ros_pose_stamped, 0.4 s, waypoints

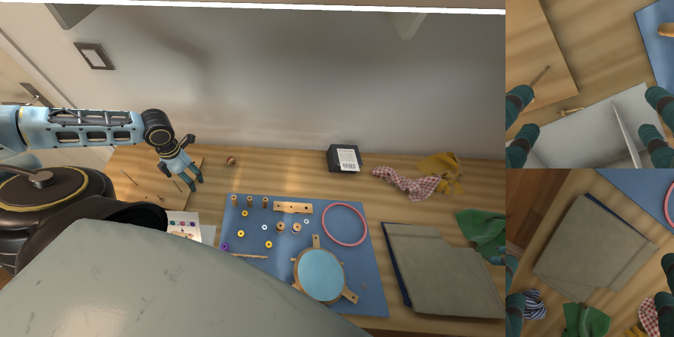R 378 -440 323, 0 0 -100, 50 87 0, 112, tips 19 -66 131, 19 66 131, -19 66 131, -19 -66 131. L 282 382 202, -2 -1 -100, -3 -100 1, 89, tips 19 52 131, 19 -53 131, -19 -53 131, -19 52 131. Base. Head 29 57. Camera 113 33 748, 47 26 -84, 48 -88 0
right_pose: {position: {x: 0.3777, y: -0.4396, z: 0.3226}, orientation: {x: 0.257, y: 0.966, z: 0.002, w: 0.001}}
right_gripper: {position: 0.1117}
right_thumb: {thumb_x: 0.0186, thumb_y: -0.0659, thumb_z: 0.1311}
right_index: {index_x: 0.0186, index_y: 0.0657, index_z: 0.1312}
right_middle: {middle_x: -0.0186, middle_y: 0.0657, middle_z: 0.1312}
right_ring: {ring_x: -0.0186, ring_y: -0.0657, ring_z: 0.1312}
left_pose: {position: {x: 0.2819, y: 0.3817, z: 0.2019}, orientation: {x: 1.000, y: -0.015, z: -0.011, w: 0.005}}
left_gripper: {position: 0.0893}
left_thumb: {thumb_x: 0.0186, thumb_y: 0.0523, thumb_z: 0.1308}
left_index: {index_x: 0.0186, index_y: -0.0532, index_z: 0.1311}
left_middle: {middle_x: -0.0186, middle_y: -0.0525, middle_z: 0.1310}
left_ring: {ring_x: -0.0186, ring_y: 0.0517, ring_z: 0.1314}
base: {forward: 0.0000, left: 0.0000, turn_left: 0.000}
head: {pan: 0.500, tilt: 1.000}

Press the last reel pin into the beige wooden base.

right_pose: {position: {x: 0.3778, y: -0.4395, z: 0.3226}, orientation: {x: 0.257, y: 0.966, z: 0.003, w: 0.002}}
left_pose: {position: {x: 0.2678, y: 0.3798, z: 0.1882}, orientation: {x: 0.984, y: -0.179, z: -0.019, w: 0.010}}
left_gripper: {position: 0.0647}
left_thumb: {thumb_x: 0.0186, thumb_y: 0.0380, thumb_z: 0.1308}
left_index: {index_x: 0.0186, index_y: -0.0393, index_z: 0.1311}
left_middle: {middle_x: -0.0186, middle_y: -0.0381, middle_z: 0.1311}
left_ring: {ring_x: -0.0186, ring_y: 0.0391, ring_z: 0.1314}
base: {forward: -0.0001, left: 0.0000, turn_left: 0.000}
head: {pan: 0.499, tilt: 0.998}
